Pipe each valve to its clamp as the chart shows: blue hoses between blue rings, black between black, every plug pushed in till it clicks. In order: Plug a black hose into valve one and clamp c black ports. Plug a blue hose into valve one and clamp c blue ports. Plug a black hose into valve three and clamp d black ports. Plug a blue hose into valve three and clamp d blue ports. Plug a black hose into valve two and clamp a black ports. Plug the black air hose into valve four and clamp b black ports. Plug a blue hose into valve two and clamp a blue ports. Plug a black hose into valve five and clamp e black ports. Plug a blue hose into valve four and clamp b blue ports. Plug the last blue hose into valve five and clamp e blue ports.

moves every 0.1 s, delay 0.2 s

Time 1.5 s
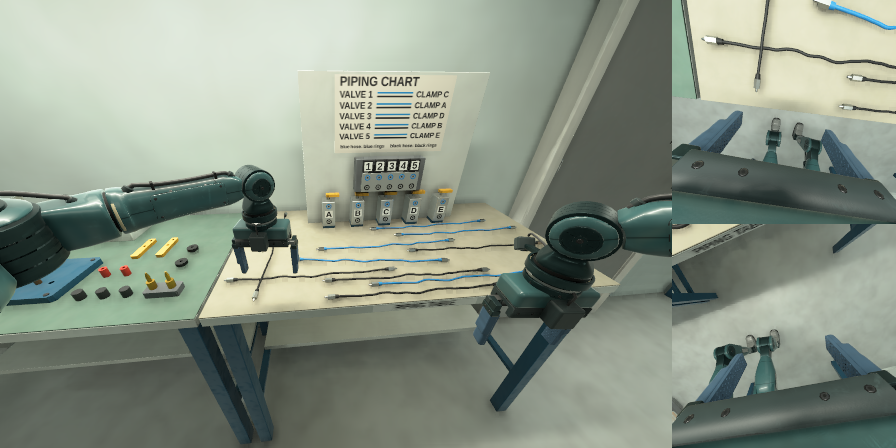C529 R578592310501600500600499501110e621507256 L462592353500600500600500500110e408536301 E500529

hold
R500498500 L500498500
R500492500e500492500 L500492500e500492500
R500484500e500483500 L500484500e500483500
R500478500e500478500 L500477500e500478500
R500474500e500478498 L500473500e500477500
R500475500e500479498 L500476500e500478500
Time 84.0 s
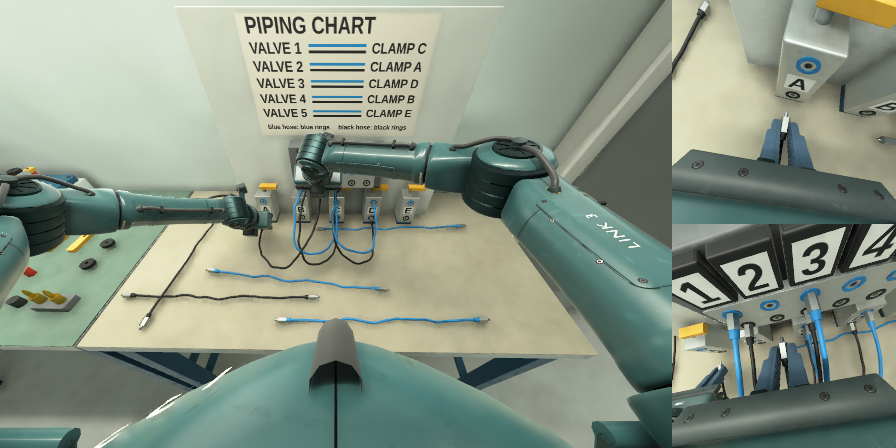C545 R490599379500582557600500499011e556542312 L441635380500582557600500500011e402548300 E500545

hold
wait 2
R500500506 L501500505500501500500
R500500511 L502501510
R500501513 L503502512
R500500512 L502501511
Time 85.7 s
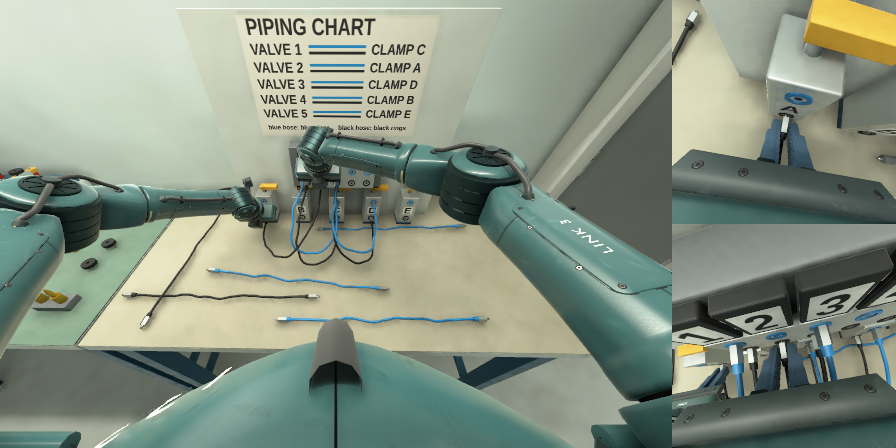C545 R490599390500582557600500500011e548545312 L443635389500582557600500499011e409550304 E500545

L500500506501501500500
R500501508 L500500508
R500502511 L500500510
L500500510
hold
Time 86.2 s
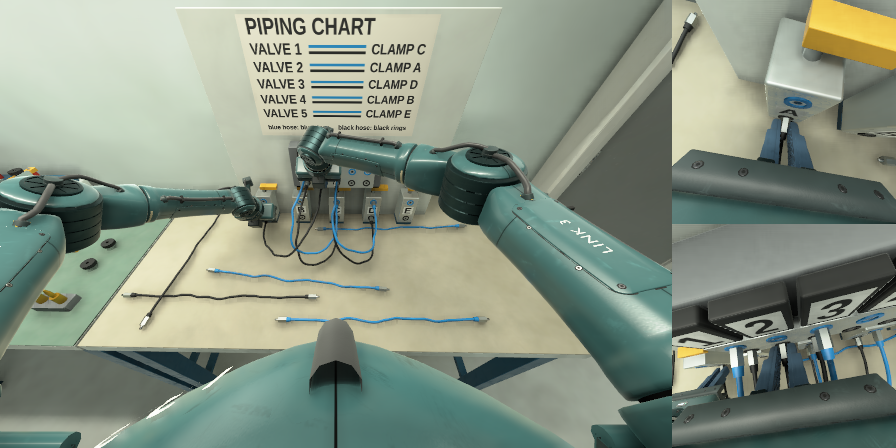C545 R490599390501583556600500499011e547545312 L442635390501583556600500498011e409551305 E500545

hold
R500502506 L500500505
R500502502 L500500501e497496500
R500502500 L500500499e497496500
R500502499 L500500498e498499500
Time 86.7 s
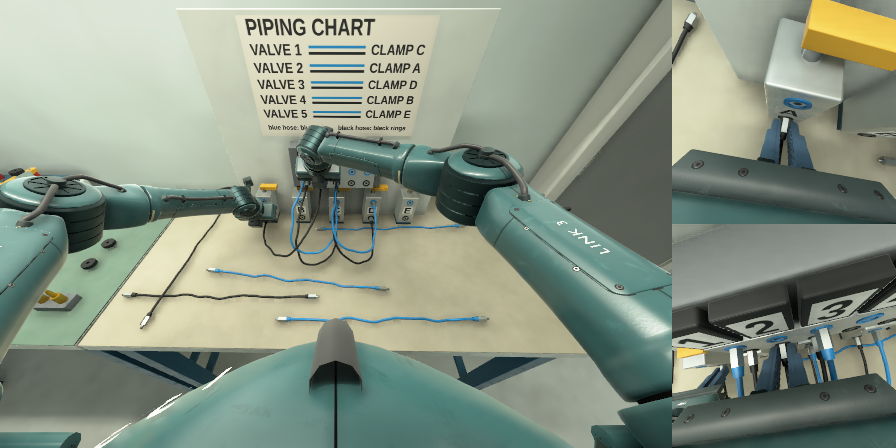C545 R490599390501582557600500499011e549545312 L442635390501582557600500498011e409550304 E500545

Le499500500
R500501499
hold
hold
R500502498499500500515 L500500498500500500515
R500502498499500500514 L500500498499500500514
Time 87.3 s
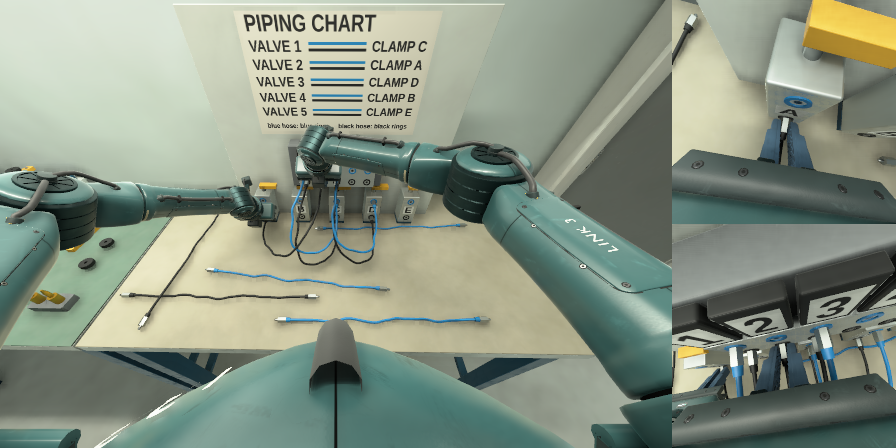C545 R490598389500582558600500500011e550544311 L442635389501582558600500498011e408549303 E500545

R500501499
L499500500500500500500
hold
hold
hold
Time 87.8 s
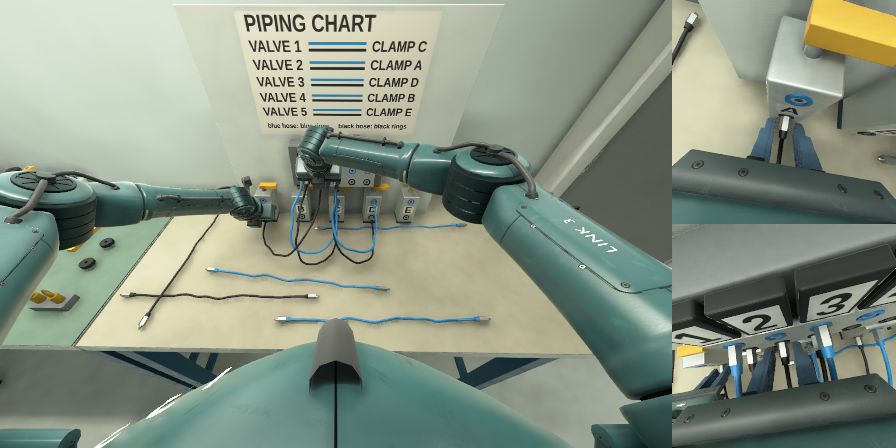C545 R490599389500582557600500499025e549544312 L442635388501582557600500498025e408549303 E500545

R500494497 L500489495
R500487493e507489501 L500477488
R502479488500503500500e510483501 L497467481498500500500
R504475485500505500500 L492465475495501500500
R510474484500508500500 L483472471492503500500
R516476483500511500500 L474484468489504500505e473480478
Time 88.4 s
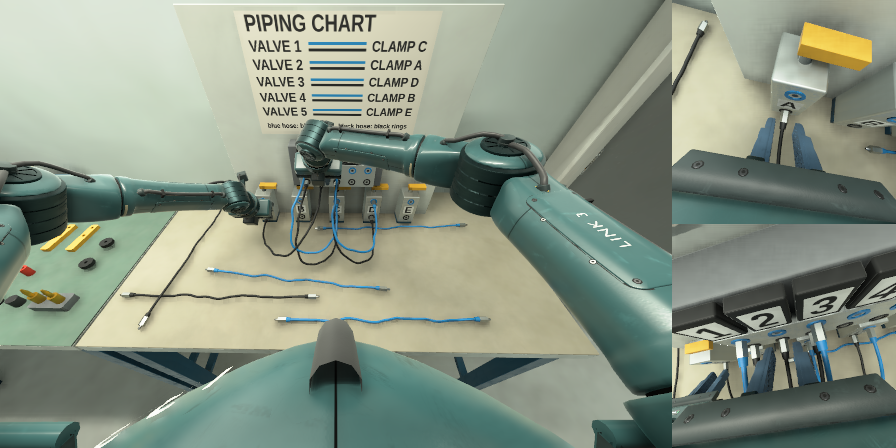C545 R491592385502582557600500497025e553539312 L441624382501583556600500498025e399540299 E500545

R525480483499513500500 L465496466488504501500e474488477
R534485484499513499500 L461504465487505501500
R543494487499512499500 L459510463487505501500e473506472
R549501490500511500500 L460510462488504501500e474508470
R551508492500512500500 L461510461488503501500e478506472
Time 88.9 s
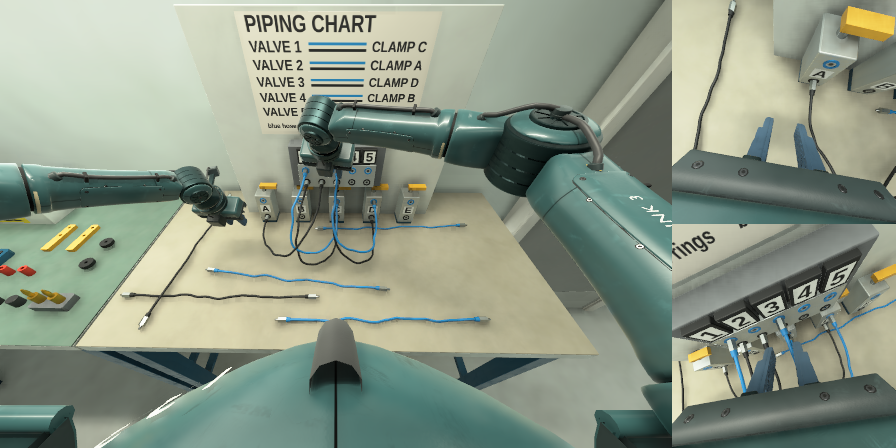C545 R503581376514582556597500476025e566532312 L425619365503592538600500490030e385535285 E500545

R548514493499512500500 L462508461489502501500e482502474
R540521495499513500500 L461507461489500501500e483499472
R532525497499514499500 L460505462489499501500
R523528499499516499500 L460503463489498502500
R518530500500517500500 L461502464490497502500e487507473
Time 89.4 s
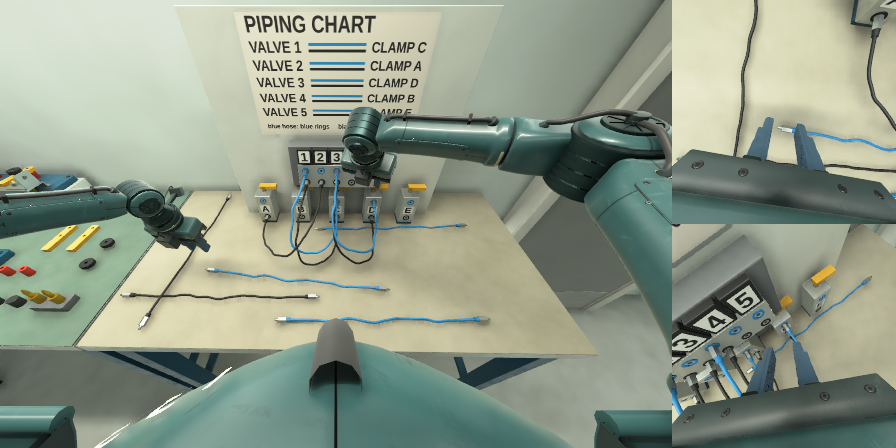C545 R528588373525582551589501455025e580536309 L403624344503598518599500487030e374537270 E500545

R515527500500515500500 L466505470491496501500
R514522498500512499500 L473509476492497501500
R515515496500508500500e502504500 L485514486494498501500
R515508496500505500500 L493517494
R510502497 L498511499499500500500
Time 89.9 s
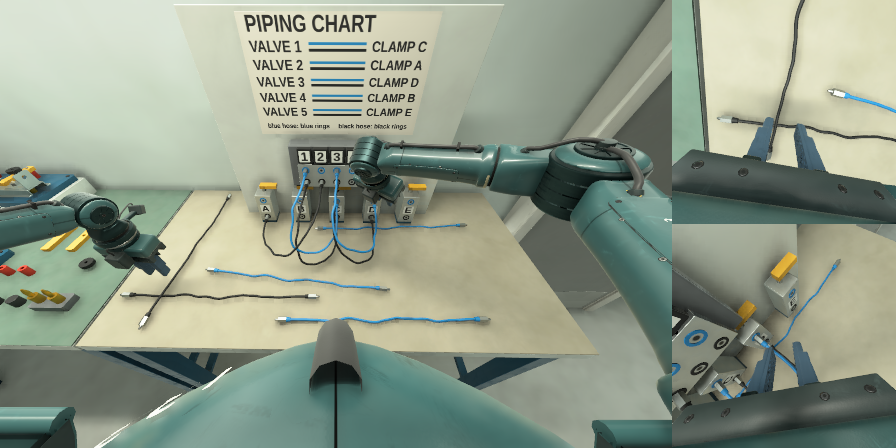C545 R537602372538582543575500433025e580542309 L386627328500600502600500492030e370540261 E500545

hold
hold
hold
L500500500
L500502500
L500511500500503500500
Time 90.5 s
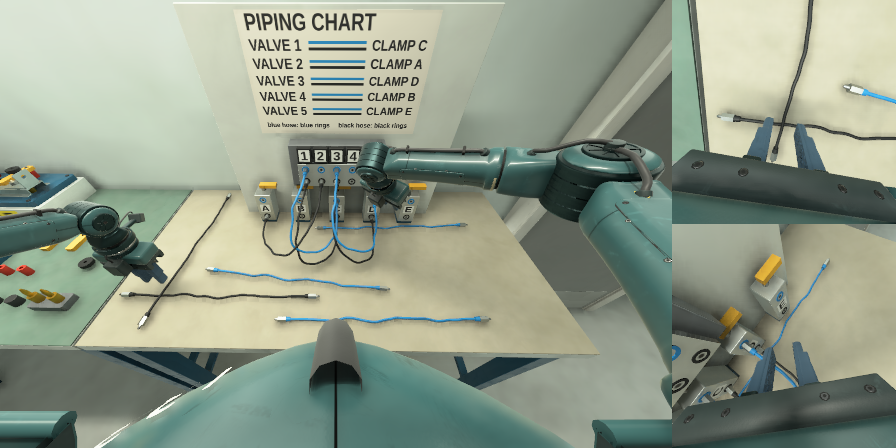C545 R540602371539582542573500431025e581542309 L385630327500600500600500492030e371540262 E500545

L501520501500506500500
L501522501500505500500
L501519501500503500500
L500517500
L500515500
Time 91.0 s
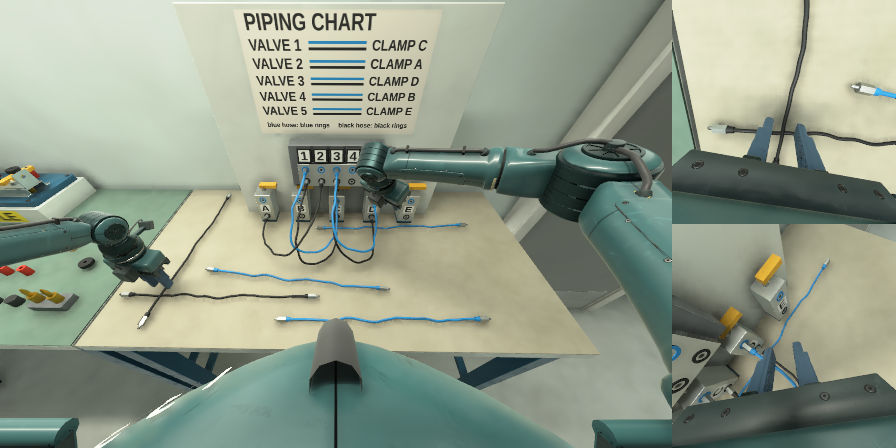C545 R540602371539582542573500431025e581542309 L385639327500600500599500486030e372543265 E500545

L500509500
hold
L500502500500500500470
hold
hold
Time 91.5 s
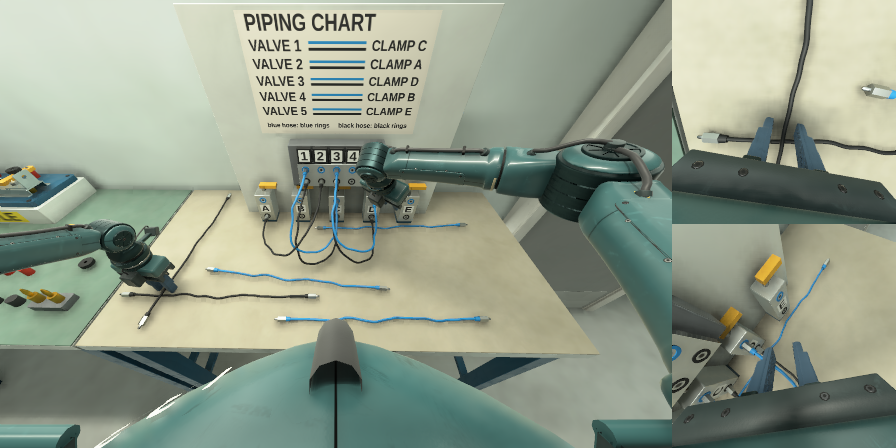C545 R540602371539582542573500431025e581542309 L385642328500600500599500485027e373544267 E500545

hold
hold
hold
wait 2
L503491499500498500500e499493499
L507479499500496500500
